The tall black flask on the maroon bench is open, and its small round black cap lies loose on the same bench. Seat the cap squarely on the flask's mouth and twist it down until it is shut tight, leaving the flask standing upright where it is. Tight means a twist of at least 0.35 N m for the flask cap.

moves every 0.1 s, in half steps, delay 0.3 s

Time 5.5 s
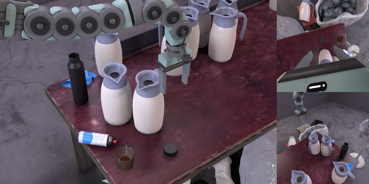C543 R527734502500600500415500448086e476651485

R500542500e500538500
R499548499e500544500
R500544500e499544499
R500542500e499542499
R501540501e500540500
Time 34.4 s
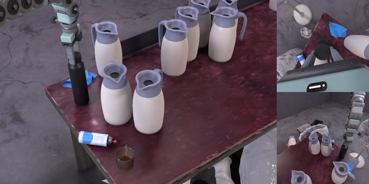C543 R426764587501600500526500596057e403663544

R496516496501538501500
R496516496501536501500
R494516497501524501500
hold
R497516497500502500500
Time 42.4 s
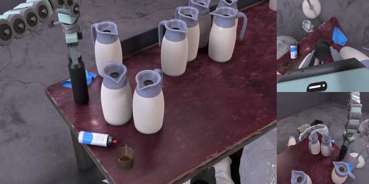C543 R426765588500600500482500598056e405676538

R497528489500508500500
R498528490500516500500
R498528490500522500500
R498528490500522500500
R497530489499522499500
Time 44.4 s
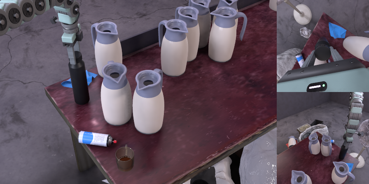C543 R426765588500600501522499598056e403670541

R495530485499522501500
hold
hold
R494530486497504500500
hold
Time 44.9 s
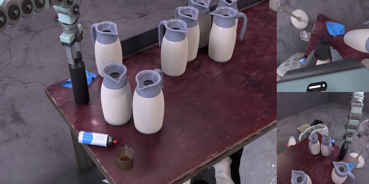C543 R426765588500600501539499592056e403668542

hold
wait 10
R495532485499512501500
R494534483499522501500
R494536483499528499500
R494538483497528500500
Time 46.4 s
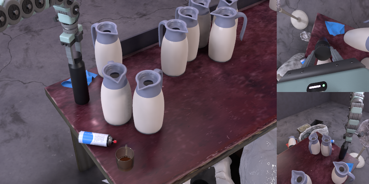C543 R426765588500600501540499592056e403667543

R497504492500496500500
R497504492500486500500
hold
hold
hold
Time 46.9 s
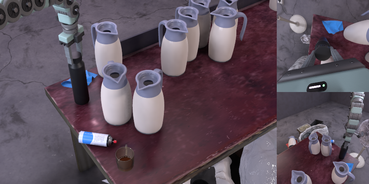C543 R426765587500600501551499586056e403665543

R501508496
R501512496
R501516493
R503520491
R501524490
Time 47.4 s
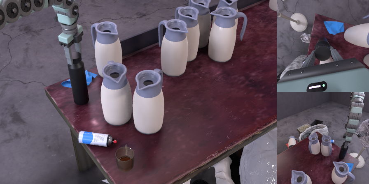C543 R425765587500600501549499587056e403666543

R501528490497500500500
R501532487
R500534486
hold
R498504493500500500500
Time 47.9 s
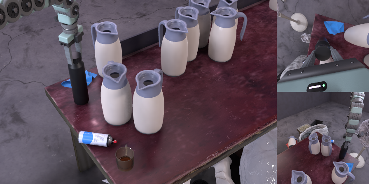C543 R426765588500600500549500587056e403666543

hold
hold
hold
hold
R500506494
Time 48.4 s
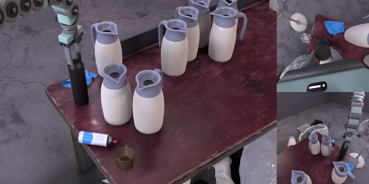C543 R425765587500600501549499587056e403665543

R500510494
R500512494
R500514492497500500500
R500518492
R500520489
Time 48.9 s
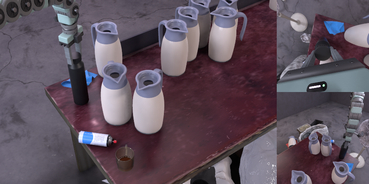C543 R425765587500600501549500587056e403665543

R500524489
R500526489
R500526489
hold
hold
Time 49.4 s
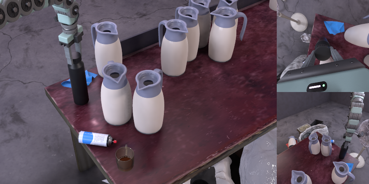C543 R425765587500600500548500587056e403666543

R500526489497512500500
R500526489497526500500
R501526487497532500500
R501526484497532500500
R498528484497532500500
R497528483497532500500
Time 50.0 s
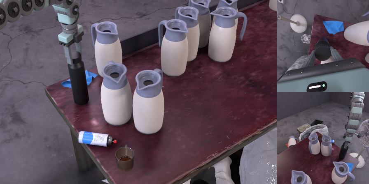C543 R425765588500600500555500583056e403666543

R495528485497532500500
R495530485497532500500
R498530484497532500500
R498530484497530500500
R498530484499520501500
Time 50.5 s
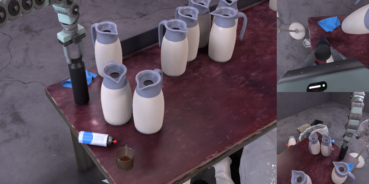C543 R426765588500600500576500565056e403665544

R498530484499510501500
hold
hold
R498526484
R498520487
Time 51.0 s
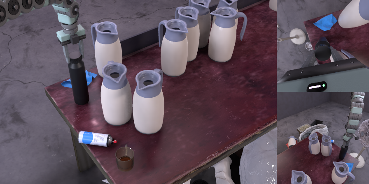C543 R426765588500600500586500550056e403664544

R498514490497502500500
R500510494497500500500
R501504496
R503500497
R501496499
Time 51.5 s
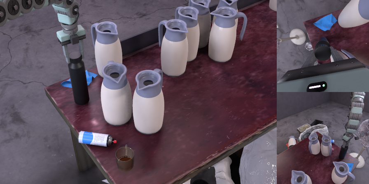C543 R426765588500600501587500550056e403664544

R503494500
R503492503
R500492503
R499494501
hold
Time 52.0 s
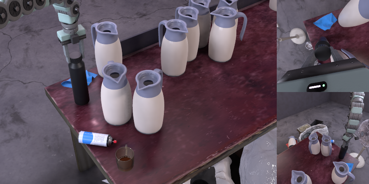C543 R426765587500600499587500550056e404665544

R500498500
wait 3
R499500501
R499502501
R499504501
hold
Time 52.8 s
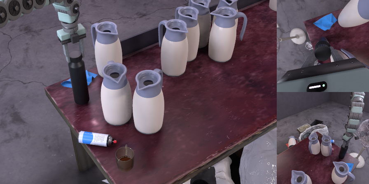C543 R426764588500600499587500550056e404664544

R499502501
hold
hold
R500500500501498501537
hold
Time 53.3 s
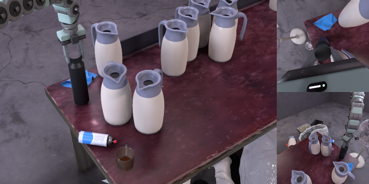C543 R426765588500600499587500550056e404665545

hold
hold
hold
hold
hold
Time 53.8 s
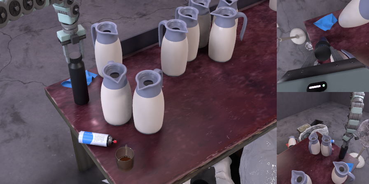C543 R426765588500600500586500550062e404664544

R500500500
R500498500
R500486500
R500474497499500499500e491484497
R499464499e489480495
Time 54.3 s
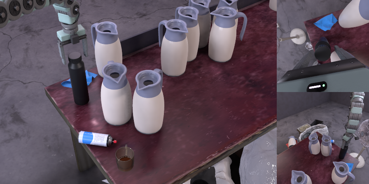C543 R426765588499600500586501550093e404664544

R499462499
R500458500
R500456500
R489456500
R477462498
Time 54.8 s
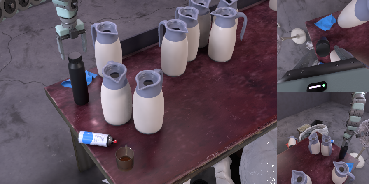C543 R426757587500600500586500550093e402660544

R463468495
R457474493
R452480493
R453488494
R455494493
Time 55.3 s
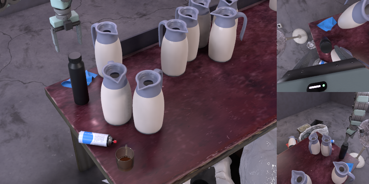C543 R420747587500600500586500550093e397651542

R456496494
R462496494
R469496498
R482496499
hold
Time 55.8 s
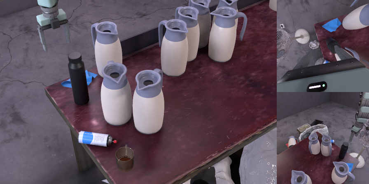C543 R408744585500600500586500550093e387648540

hold
hold
hold
hold
hold
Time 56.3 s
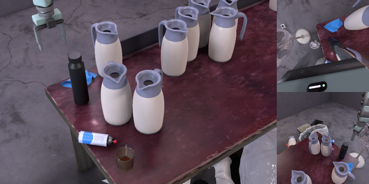C543 R405743585500600499586500550093e384647539

hold
hold
hold
hold
hold
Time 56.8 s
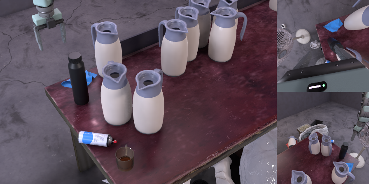C543 R405743585500600499586500550093e384647539

done
